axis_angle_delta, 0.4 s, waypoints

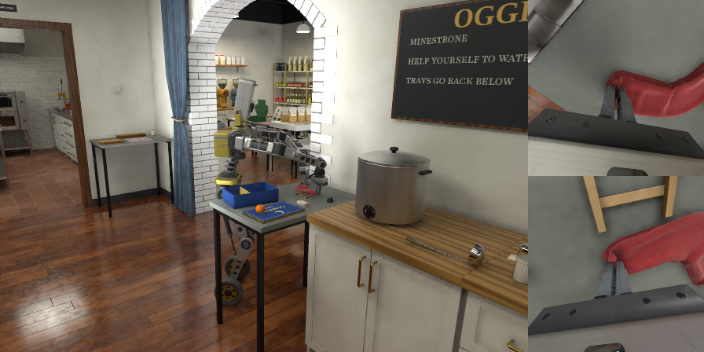R 578 -179 16, -4 18 -98, -72 68 15, 4. L 493 40 16, 8 -13 -99, -18 -98 12, 6. Base. Camera 469 -2540 743, -10 96 -25, 99 10 0

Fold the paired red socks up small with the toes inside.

right position: 0.0 0.0 -0.2; rotation: -0.20 0.96 0.18 0.1; gripper: 0.5
left position: -0.1 -0.7 1.7; rotation: 0.11 0.28 0.96 1.5; gripper: 0.7
base: 0.0 0.0 0.0
